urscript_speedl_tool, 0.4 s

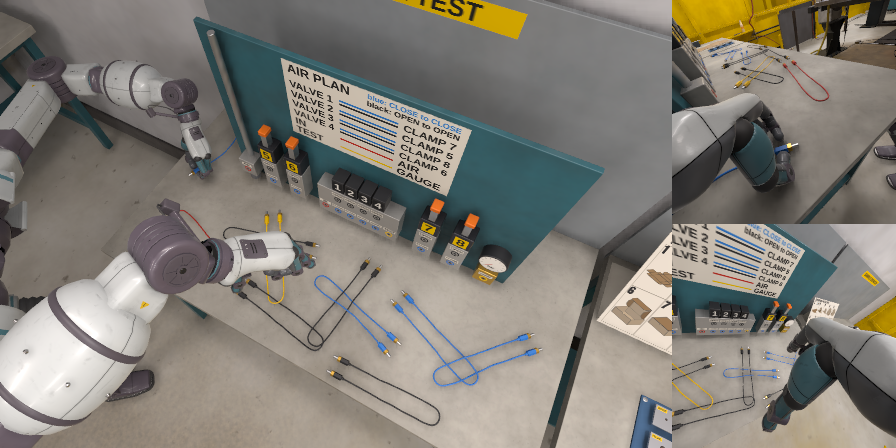R -134 732 287, 0 100 0, 95 0 32, 83, tips 21 -14 152, 22 125 154, 8 54 93. L -490 1146 812, -22 95 -22, -66 1 75, 10, tips 24 -36 133, 26 -80 135, 9 -54 93. Base. Camera 1949, -3 88 47, 100 3 0

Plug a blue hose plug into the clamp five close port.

speedl(in_tool([0.000, 0.000, 0.000, 0.00, 0.00, 0.00]), a=5) # right
rq_move(76) # right
set_thumb([0.000, 0.000, 0.000]) # right
set_index([0.000, 0.000, 0.000]) # right
set_middle([0.000, 0.000, 0.000]) # right
speedl(in_tool([-0.004, -0.002, 0.013, 0.00, 0.00, 0.00]), a=5) # left
rq_move(233) # left
set_thumb([0.000, 0.000, 0.000]) # left
set_index([0.000, 0.000, 0.000]) # left
set_middle([0.000, 0.000, 0.000]) # left
set_base([0.000, 0.000, 0.000])
